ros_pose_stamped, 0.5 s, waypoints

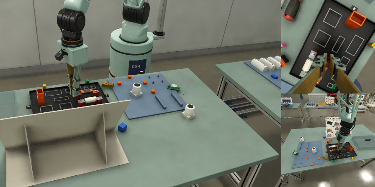R 560 -507 856, 1 0 -100, -94 -35 -1, 9. Base. Camera 1671 -718 1617, -74 37 -56, 38 92 10
pose: {position: {x: 0.5603, y: -0.5074, z: 0.8561}, orientation: {x: -0.821, y: 0.571, z: -0.004, w: 0.005}}
gripper: {position: 0.0091}
base: {forward: 0.0000, left: 0.0000, turn_left: 0.000}

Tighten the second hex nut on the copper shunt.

pose: {position: {x: 0.5480, y: -0.5069, z: 0.8559}, orientation: {x: -0.511, y: 0.860, z: 0.000, w: 0.000}}
gripper: {position: 0.0000}
